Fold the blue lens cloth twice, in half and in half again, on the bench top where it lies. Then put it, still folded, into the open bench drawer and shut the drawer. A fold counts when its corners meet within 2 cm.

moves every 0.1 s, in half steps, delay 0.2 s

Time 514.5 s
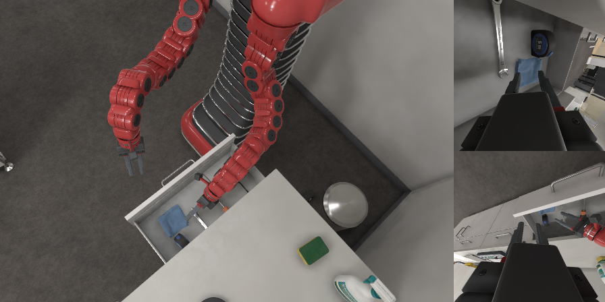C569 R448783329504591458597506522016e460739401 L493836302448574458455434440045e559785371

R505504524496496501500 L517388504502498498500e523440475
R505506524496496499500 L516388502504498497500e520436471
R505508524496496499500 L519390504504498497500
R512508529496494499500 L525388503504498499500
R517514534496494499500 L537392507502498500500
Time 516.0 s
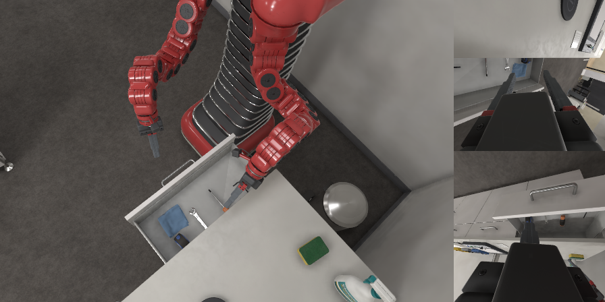C569 R463793349515582444593508535000e462766424 L529781307456577453461437433060e588754369

R559540545487488494500 L618460524500492502500e576468554
R565548546487486492500 L621468526498494502500
R569554545487486492500 L621478526498494502500
R570558543487486492500 L619484528498494502500
R570558537487488492500 L619488528498494502500
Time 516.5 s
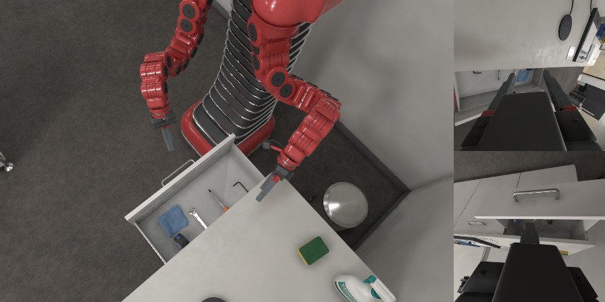C569 R476802359523575438590507543000e468778438 L554772311459576450465436432060e605745379

R570562537487486492500e536556570 L619492528498494502500
R567558533487486492500 L609494528498494502500e544498557
R562556528487488492500 L596494525498494500500
R555552517489490493500e521530537 L573494520e524484541
R550552509491492493500e523532533 L555496517e518490528
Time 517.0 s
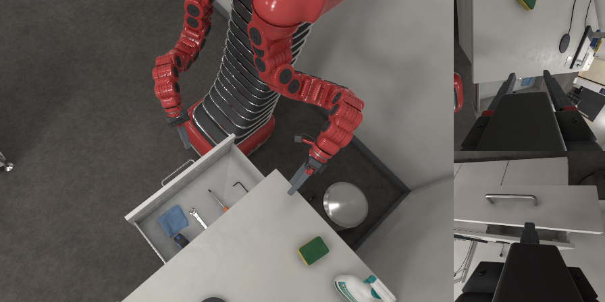C569 R490815366534567434586507551000e477790452 L579770317459574447470434431060e617747391

R545548502493492495500 L540496511
R540546499493494495500 L530498510
R528532500 L519496507
R514514500496498501500
L503496504
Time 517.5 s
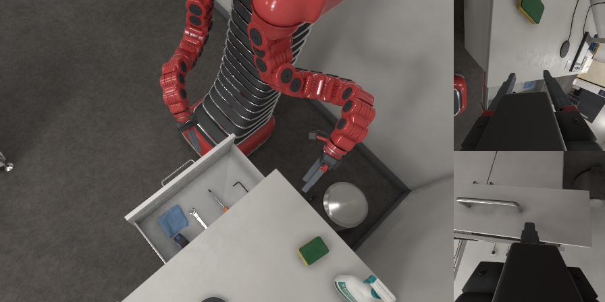C569 R501826367541562433583506556000e482797459 L590770319460574446470434431060e621745397

hold
hold
R507498493
R516500486
R523500479
R523502479
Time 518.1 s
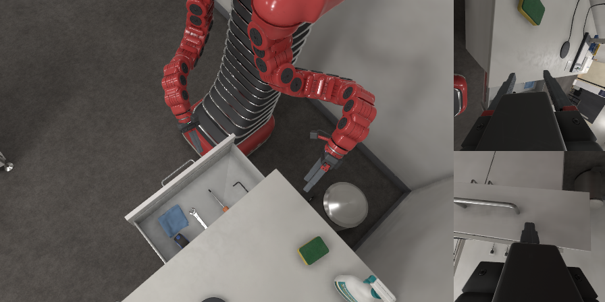C569 R502827366541562433582507556000e483798460 L590770319460574446470434431060e622745397

R523500477
R523500477
R528498470
R533498463
R540498456e517494459
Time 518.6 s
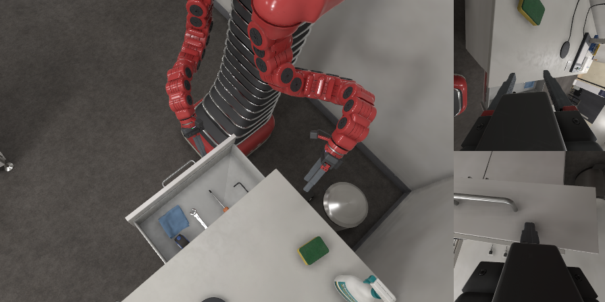C569 R507828361541562433582507556000e486798455 L590770319460574446470434431060e622745397

R546496451
R549498447
R553498444
R556496440
R556496440
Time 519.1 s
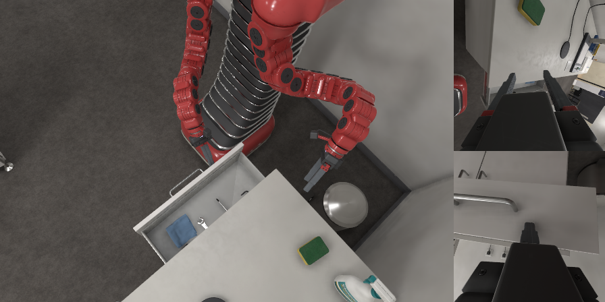C569 R515828352541562433582507556000e491796446 L590770319460574446470434431060e622745397

R556496440
R556496440
R557496442
R556494440 L500498502
R555496444
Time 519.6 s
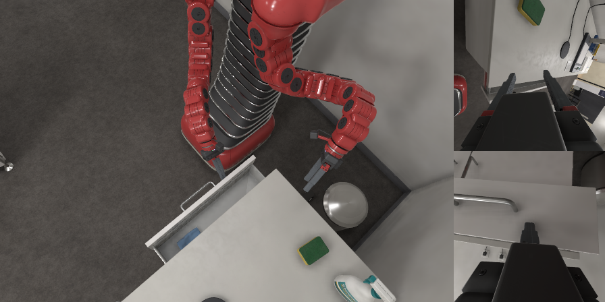C569 R527828338541562433582507557000e498792433 L590770319460574446470434431060e622745397

R551494445
R542496456
R535496463
R530496470
R527498474
